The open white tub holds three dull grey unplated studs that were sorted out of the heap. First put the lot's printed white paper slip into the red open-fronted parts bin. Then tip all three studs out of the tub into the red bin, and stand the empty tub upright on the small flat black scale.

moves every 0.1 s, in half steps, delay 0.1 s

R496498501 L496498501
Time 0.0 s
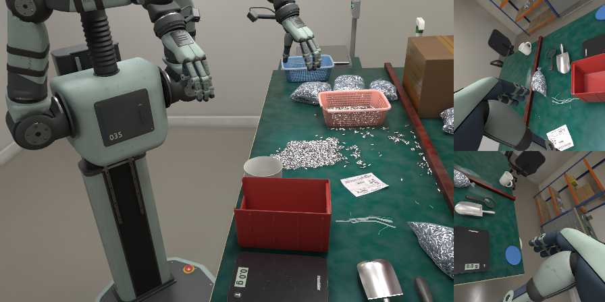C530 R475575446500600499557499418080t513490603i518589604m503590605r489590602e393529470 L538587511500600500444500583081t513510603i518411604m503411605r489410602e464527520

L500504502t500497501i500503501m500504500r500504500
L504514503500498500500t500493501i500507501m500507500r500507500e514504486
R498500500 L510530501500494500500t500490501i500510501m500510500r500510500e528510470
L518544501500492500500t500489500i500510500m500511500r500510500e535512468
L524558501500490500500t500490500i500510500m500511500r500511500
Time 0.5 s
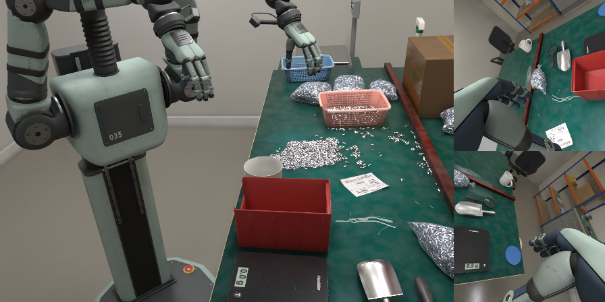C530 R475575446500600499557499418080t513490603i518589604m503590605r489590602e393529470 L541594511499600500441500581066t513500605i518422606m503421605r490421602e470528516

L527572506500488500500t500489500i500510500m500511500r500511500
L529580508500488498500t500489500i500511500m500511500r500511500
L529582508500486498500t500498500i500499500m500501500r500505500
L530580504500486500500t501486498i500506499m500503499r500505500
L532578504500488500500t499500500i500503500m500502500r500501500
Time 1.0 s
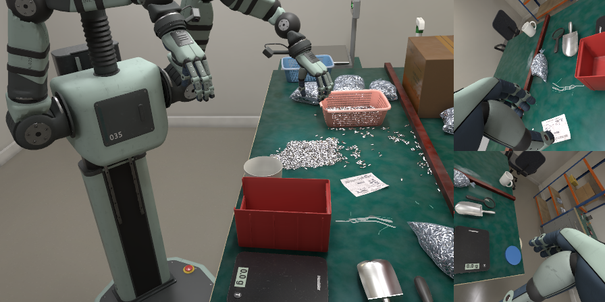C530 R475575446500600499557499418080t513490603i518589604m503590605r489590602e393529470 L550616512499600500431499573043t513487604i518432606m503432605r490434602e484534512

L532578504500488498500t500498500i500505500m500505500r500503500e564536487
L532578502500486498500t500492499i500505500m500503500
L532578502500486498500t502474493i500514497m500506498e559536500
L530578502500486498500t500499500i500502500m500501500
L530578504500486500500t499509502i500496501
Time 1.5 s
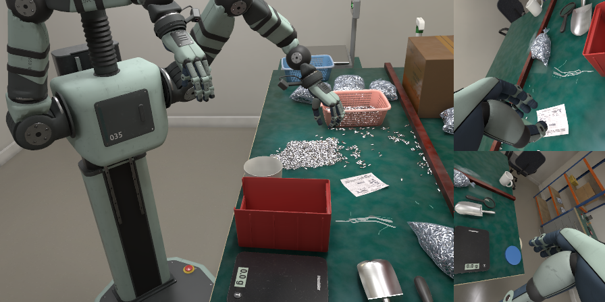C530 R475575446500600500557499418080t513490603i518589604m503590605r489590602e393529470 L559638513500600500423500563016t514470602i518445604m503439604r490436602e501544510

L532578504500488500500
L532578504498488498500t500507501
L532576504498486498500
L529578506500486500500
L527580508500486500500
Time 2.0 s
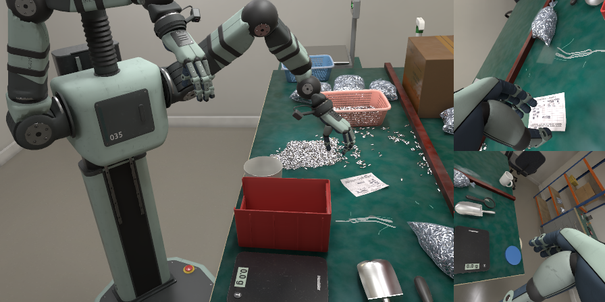C530 R475575446500600499557499418080t513490603i518589604m503590605r489590602e393529470 L569661514499600500415500553034t513484605i518438606m503437605r490436602e515559511

L525572508500488498500
L522560505500490498500
L514546504500492498500
L508530503500494498500
L504516501
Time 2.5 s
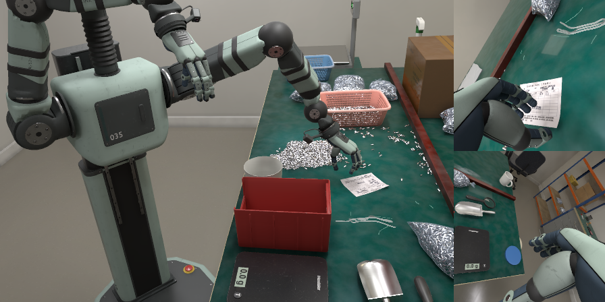C530 R475575446500600499557499418080t513490603i518589604m503590605r489590602e392529470 L575677516500600500411500545034t513484605i518438606m503437605r490436602e523571511

hold
hold
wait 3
L496496499
hold
L496496501
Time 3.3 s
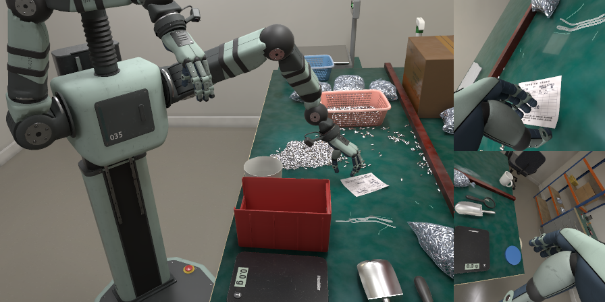C530 R475575446500600500557499418080t513490603i518589604m503590605r489590602e392529470 L575677515500600500411500545034t513484605i518438606m503437605r490436602e523571511

hold
hold
L498506502
L498516502
L498520502
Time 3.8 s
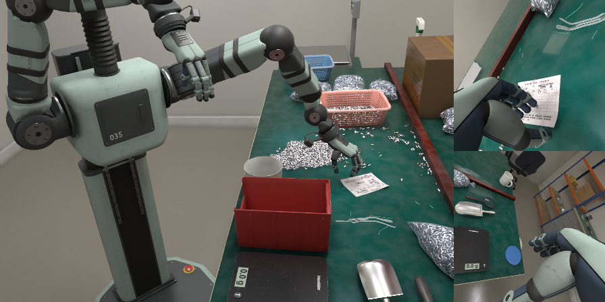C530 R475575446500600500557499418080t513490603i518589604m503590605r489590602e393529470 L575679516500600500411500545034t513484605i518438606m503437605r490436602e524573511

L498520500
L496518499
L496514499
L498510500
L498508502
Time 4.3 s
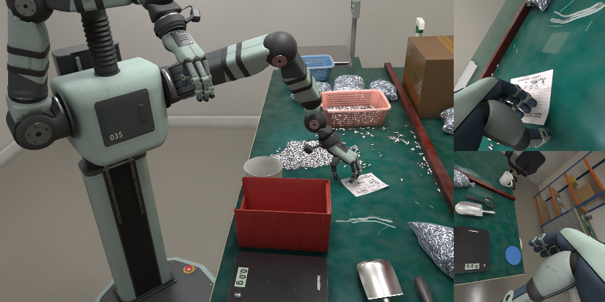C530 R475575446500600500557499418080t513490603i518589604m503590605r489590602e392529470 L575684515500600500411500545034t513484605i518438606m503437605r490436602e525577512

hold
L496500499500500500500
hold
L498498500
hold
hold
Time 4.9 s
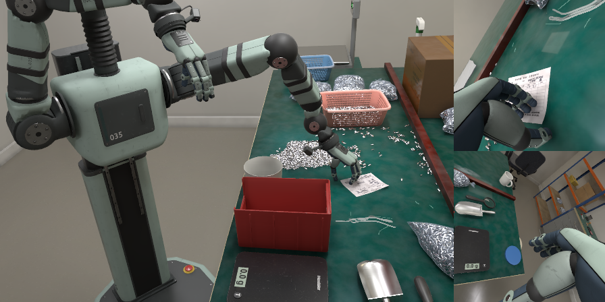C530 R475575446500600500557499418080t513490603i518589604m503590605r489590602e392529470 L575685515500600500411500545034t513484605i518438606m503437605r490436602e525577512

L498500502t500497500i500503500m500501500r500502500
Lt500494500i500507500m500505500r500505500
Lt500494500r500505500
Lt500495500i500507499m500505500r500505500
Lt500496500m500505500r500505500
Lt500492498i500506498m500502499r500506500
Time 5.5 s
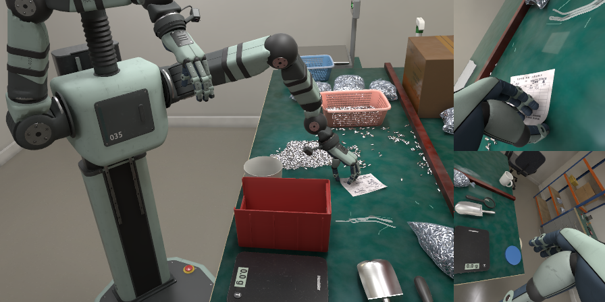C530 R475575446500600499557499418080t513490603i518589604m503590605r489590602e393529470 L574685516500600500411500545020t513478605i518446605m503444605r490443602e525578512

L498500500t502476491i499514495m500506498r500506500
Lt504465482i499521492m500509496r500505500
Lt503474486i499516494
Lt503484492i500512496m500504499r500503500
Lt502491496i501509497m500500501r500503500
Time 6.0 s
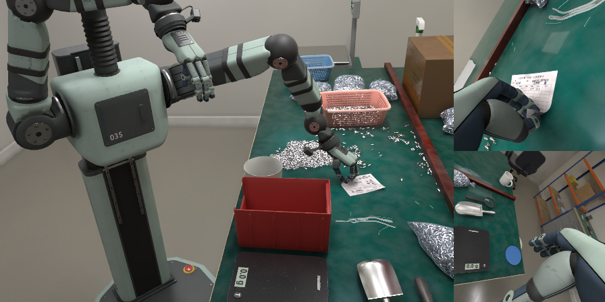C530 R475575446500600500557500418080t513490603i518589604m503590605r489590602e393529470 L575685516500600500411500545000t512463601i516452604m503453602r490450602e526578512

Lt502495499i501507499m500498502r500504500
Lt501498500i500505499
Lt501500501i500504500m500499502r500503500
Lt501502501i500503500m500499501
Lt500502501i500502500r500502500
Lt500502501
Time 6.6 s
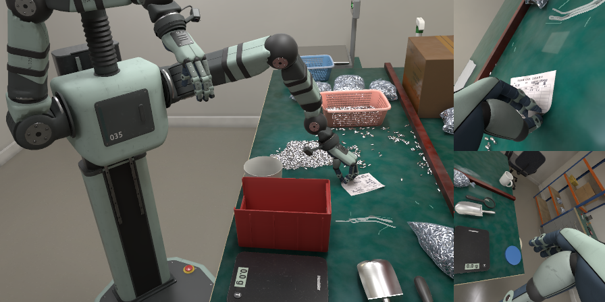C530 R475575446500600499557499418080t513490603i518589604m503590605r489590602e392529470 L575685516500600500411500545001t513466603i518455605m503450604r490456602e525578512

Lt500502501
Lt501498500i499502499m500501500
Lt501492497i499505498m500503499r500501500
Lt502487495i499508497m500504499
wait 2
Lt502488495m500501500r500501500
Lt502487495i500509497m500501500
hold
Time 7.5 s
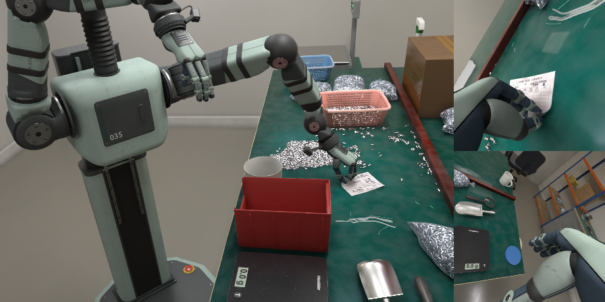C530 R475575446500600499557499418080t513490603i518589604m503590605r489590602e393529470 L575685516500600500411500545000t513465603i518455605m503454604r489457603e525578512

Lm500502500r500502499
Li499510496
L498498500
L496492499t502486494
L496484499r500501500
L498478500
L500472500
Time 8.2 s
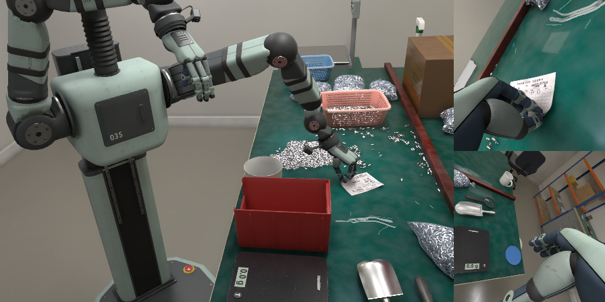C530 R475575446500600500557500418080t513490603i518589604m503590605r489590602e392529470 L575683515500600500411500545000t512464603i518455605m503455604r489458602e525575512

L502464500t502487495m500502499
L502458498r500501500
L502452498
L502448498i498511496
L505444497
